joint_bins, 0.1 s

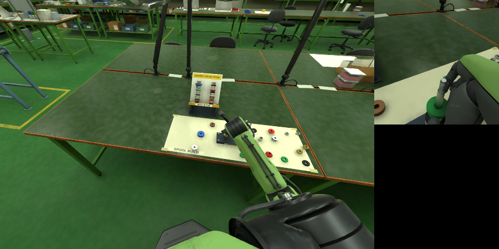R joints 5 33 113 -89 91, 510 -387 98, 42 11 -90, 23 -97 -1, 26, tips 16 19 106, 17 76 108, 7 44 70, -10 40 63. Torso joints 649. Base. Head -18 48. Camera 125 -25 663, 64 -21 -74, -31 -95 0

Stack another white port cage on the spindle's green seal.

127 131 137 117 133 70 128 128 128 128 128 128 128 128 128 128 128 128 128 128 128 128 128 128
